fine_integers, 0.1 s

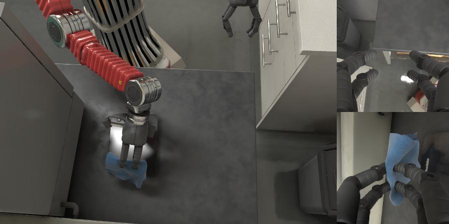R 755 -423 156, 33 -62 -72, -63 43 -65, 0, tips 18 -10 146, 18 6 145, -18 8 146, -18 -8 146. L 650 142 150, 44 -40 -81, -67 -74 0, 50, tips 18 33 147, 18 -33 147, -18 -33 147, -18 33 147. Camera 990 -412 1040, -29 19 -94, 65 76 -5
75481,-42303,15570,-11813,26141,-11646,0,1830,-990,14649,1842,606,14512,-1842,800,14644,-1842,-798,14621,65050,14152,14991,26039,-9969,8520,4980,1842,3313,14677,1842,-3267,14669,-1842,-3282,14663,-1842,3326,14651

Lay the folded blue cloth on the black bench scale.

74321,-42428,13069,-12046,26692,-11379,0,1840,2486,12279,1842,-3765,10939,-1842,-3856,10787,-1842,3729,10914,65038,14154,14998,26040,-9971,8516,4971,1842,3270,14624,1842,-3298,14674,-1842,-3332,14594,-1842,3391,14609
